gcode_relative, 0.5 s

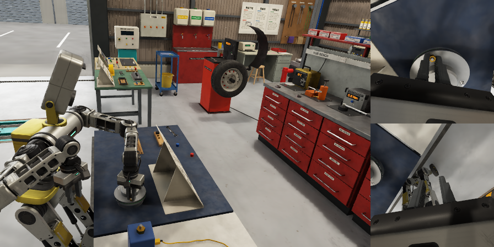R 263 -333 231, 0 0 -100, -35 -94 0, 29. L 417 -122 70, 0 0 -100, -98 19 -1, 12. Base. Camera 657 -1073 886, -2 91 -41, 100 5 6

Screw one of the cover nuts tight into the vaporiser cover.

T2 G91 G1 X0.4 Y0.0 Z-0.2 A0.0 B0.4 C-0.2 S27.4
